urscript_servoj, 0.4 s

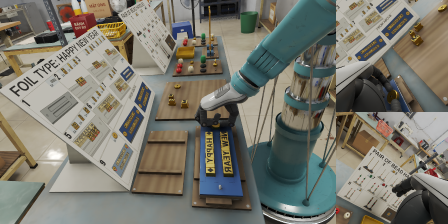R joints 42 8 -35 118 8 -114 38, 464 -89 320, 0 0 -100, 100 0 0, 96, tips 15 -12 123, 21 106 124, 4 106 125. L joints 6 73 -70 111 -21 -47 113, 261 388 14, 0 0 -100, -97 -26 0, 9, tips 18 -30 106, 18 -64 109, 6 -44 72. Torso joints 426. Base. Camera 170 822 379, 38 -73 -56, -92 -38 -13
servoj([0.7246, 0.1373, -0.6081, 2.0554, 0.1413, -1.9955, 0.6678]) # right
rq_move(0) # right
set_thumb([0.015, -0.012, 0.123]) # right
set_index([0.021, 0.106, 0.124]) # right
set_middle([0.004, 0.106, 0.125]) # right
servoj([0.0998, 1.2754, -1.2233, 1.9425, -0.3622, -0.8168, 1.9733]) # left
rq_move(230) # left
set_thumb([0.018, -0.030, 0.106]) # left
set_index([0.018, -0.064, 0.109]) # left
set_middle([0.006, -0.044, 0.072]) # left
set_torso([0.426])
set_base([0.000, 0.000, 0.0000])

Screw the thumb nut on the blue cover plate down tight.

servoj([0.0996, 1.2745, -1.2235, 1.9401, -0.3634, -0.8156, 1.9740]) # left
rq_move(255) # left
set_thumb([0.011, -0.037, 0.105]) # left
set_index([0.025, -0.057, 0.107]) # left
set_base([0.000, 0.000, 0.0002])
